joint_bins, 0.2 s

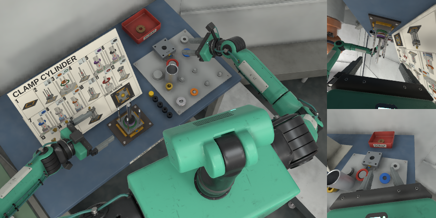R joints 11 37 -13 92 -115 45 -33, 660 -327 58, 67 46 -58, 57 -82 0, 50. L joints 44 63 -84 113 -5 21 54, 464 133 138, 26 -94 -21, 96 26 0, 110. Torso joints 767. Base. Camera -90 230 1436, 36 -22 -91, -46 -89 4

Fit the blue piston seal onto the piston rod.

126 128 129 127 133 126 122 117 128 128 128 128 128 128 128 254 128 128 128 128
